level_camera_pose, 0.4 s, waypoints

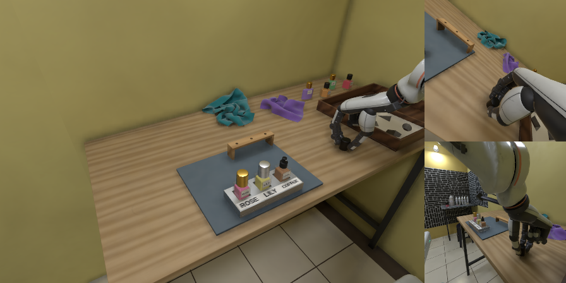R 421 481 657, 0 100 0, -52 0 86, 18, tips 22 48 176, 34 88 177, 9 87 177, -15 61 79, -31 60 72. Camera 513, -2 58 82, 100 3 0
R605620414500600500448500586018t500500500i500500500m500500500r500500500l500500500

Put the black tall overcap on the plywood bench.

R605620414500600500448500585004t501516495i499493498m500492497r500501500l501499501
